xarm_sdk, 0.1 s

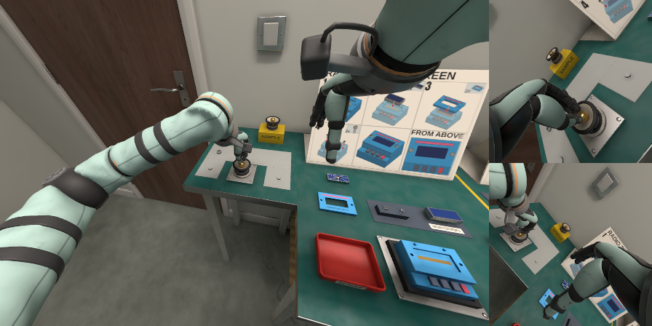R 470 -87 242, 0 0 -100, 100 0 0, 81, tips 13 -10 103, 18 89 104, 3 89 105. L 603 69 72, 0 0 -100, -96 29 0, 3, tips 12 -32 105, 20 -46 105, 6 -48 106. Camera 236 10 390, 74 10 -67, 10 -99 -3
right.set_servo_cartesian([470.3, -87.4, 242.0, -179.9, 0.0, 90.0])
right.set_gripper_position(850)
right.move_thumb(12.6, -10.2, 103.3)
right.move_index(17.8, 89.0, 104.3)
right.move_middle(3.4, 89.4, 105.3)
left.set_servo_cartesian([603.4, 68.6, 72.4, -179.9, 0.0, -106.9])
left.set_gripper_position(29)
left.move_thumb(12.4, -31.6, 104.7)
left.move_index(19.9, -46.4, 105.4)
left.move_middle(5.8, -47.7, 105.7)

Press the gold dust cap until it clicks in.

right.set_servo_cartesian([470.6, -87.4, 241.6, -179.8, 0.1, 90.0])
left.set_servo_cartesian([603.6, 68.6, 72.1, -180.0, 0.0, -106.9])
left.set_gripper_position(93)
left.move_thumb(12.4, -26.6, 104.7)
left.move_index(19.9, -52.4, 105.4)
left.move_middle(5.8, -52.7, 105.7)
